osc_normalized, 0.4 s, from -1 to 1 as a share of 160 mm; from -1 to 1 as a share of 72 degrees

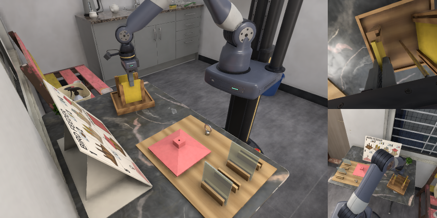R 495 -266 133, 0 0 -100, -34 -94 0, 5. Base. Camera 925 451 545, -54 -62 -57, -74 68 -4

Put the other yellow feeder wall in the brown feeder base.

[-0.001, 0.004, -0.051, 0.000, 0.000, 0.000, 1.00, 0.000, 0.000, 0.000]
